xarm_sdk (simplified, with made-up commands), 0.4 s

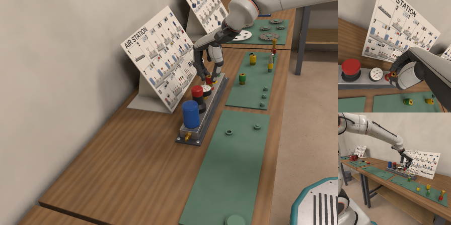R 663 -70 89, 0 2 -100, 92 -40 -1, 16, tips 21 48 176, 34 85 178, 8 85 177, -14 61 79, -31 60 72. Base. Camera 396 801 598, 38 -72 -58, -92 -37 -13
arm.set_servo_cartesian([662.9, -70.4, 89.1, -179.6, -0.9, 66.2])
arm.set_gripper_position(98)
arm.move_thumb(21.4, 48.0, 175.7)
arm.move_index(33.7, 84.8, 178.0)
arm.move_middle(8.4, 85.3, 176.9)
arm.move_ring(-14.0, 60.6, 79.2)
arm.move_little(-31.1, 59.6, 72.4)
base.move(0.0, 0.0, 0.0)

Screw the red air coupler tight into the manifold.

arm.set_servo_cartesian([664.0, -69.9, 89.2, -179.7, -0.1, 33.5])
arm.set_gripper_position(5)
arm.move_thumb(23.8, 65.7, 169.9)
arm.move_index(31.7, 75.1, 174.9)
arm.move_middle(8.2, 78.1, 173.9)
arm.move_ring(-14.3, 60.6, 79.2)
arm.move_little(-30.5, 59.6, 72.5)
base.move(-0.2, -0.2, 0.0)
